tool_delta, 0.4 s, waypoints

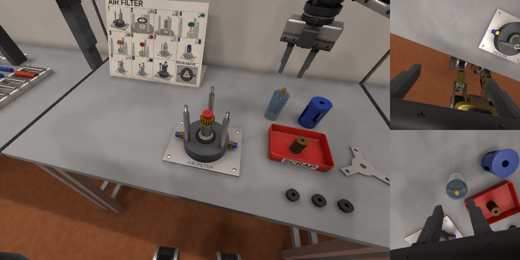R 269 246 424, 0 100 0, 85 0 -52, 40. L -204 114 233, 0 100 0, 100 0 -9, 110. Base. Head 5 50. Camera 428, 0 77 64, 100 0 0

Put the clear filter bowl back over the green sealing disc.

R507504539500500463500 L500500500 B500500500 E500499
